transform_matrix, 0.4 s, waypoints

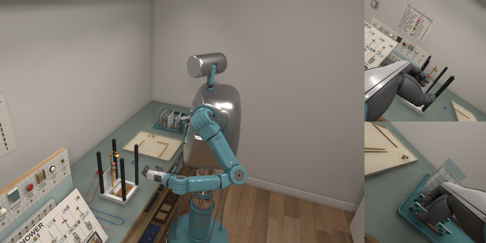R 240 -592 40, 8 -1 -100, 98 -17 8, 12, tips 15 33 125, 21 60 125, 4 60 125. L 268 315 281, 36 -89 -26, -93 -38 0, 31, tips 15 -23 125, 21 -70 125, 4 -70 125. Base. Camera -27 1391 1125, 13 -88 -46, -98 -17 6
right matrix: 0.168 0.982 0.083 0.240 0.986 -0.168 -0.012 -0.592 0.002 0.084 -0.996 0.040; gripper: 0.012; thumb: 0.015 0.033 0.125; index: 0.021 0.060 0.125; middle: 0.004 0.060 0.125
left matrix: 0.099 -0.926 0.364 0.268 -0.239 -0.377 -0.895 0.315 0.966 0.001 -0.258 0.281; gripper: 0.031; thumb: 0.015 -0.023 0.125; index: 0.021 -0.070 0.125; middle: 0.004 -0.070 0.125
base: 0.000 0.000 0.000

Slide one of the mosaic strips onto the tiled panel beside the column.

right matrix: 0.168 0.982 0.082 0.241 0.986 -0.168 -0.011 -0.592 0.003 0.083 -0.997 0.040; gripper: 0.003; thumb: 0.015 0.039 0.125; index: 0.021 0.055 0.125; middle: 0.004 0.056 0.126
left matrix: 0.099 -0.926 0.364 0.268 -0.244 -0.377 -0.893 0.315 0.965 -0.001 -0.263 0.281; thumb: 0.016 -0.023 0.125; index: 0.021 -0.071 0.125; middle: 0.004 -0.069 0.125
